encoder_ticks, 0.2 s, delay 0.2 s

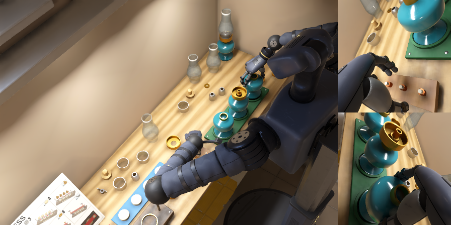R joints 53 74 -81 102 107 -41 -59, 438 -308 129, 0 -1 -100, 37 93 -1, 93, tips 15 -5 124, 24 102 125, 6 102 126, -10 43 56, -22 41 51. L joints 51 56 -97 118 21 -39 49, 396 141 67, -1 0 -100, -75 66 1, 64, tips 15 -7 124, 24 -86 125, 6 -87 125, -10 -40 66, -21 -40 59. Torso joints 857. Base. Camera -246 708 1479, 50 -34 -79, -68 -73 -11
2655,2888,1124,3209,3269,1584,1381,93,15,-5,124,24,102,125,6,102,126,-10,43,56,-22,41,51,2633,2681,942,3396,2288,1599,2603,64,15,-7,124,24,-86,125,6,-87,125,-10,-40,66,-21,-40,59,857,0,0,2048

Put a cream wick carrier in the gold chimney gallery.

2645,2874,1110,3188,3275,1604,1361,78,16,27,125,23,85,128,6,88,126,-10,43,56,-21,41,51,2598,2662,945,3352,2251,1625,2614,31,15,-23,124,24,-67,125,6,-68,125,-10,-40,66,-22,-40,59,857,0,0,2048
